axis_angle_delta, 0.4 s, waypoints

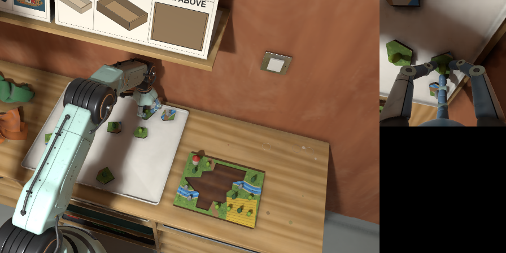R 636 -48 32, -1 0 -100, 99 -16 -1, 28, tips 0 -21 147, 20 12 146, -19 11 147. Base. Camera -83 -381 1200, 51 10 -85, 27 -96 4

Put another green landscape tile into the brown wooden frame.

position: 0.0 0.0 0.1; gripper: 1.0; thumb: 0.0 1.0 0.0; index: -0.7 -0.4 0.1; middle: 0.8 -0.4 0.0
base: 0.0 0.0 0.0
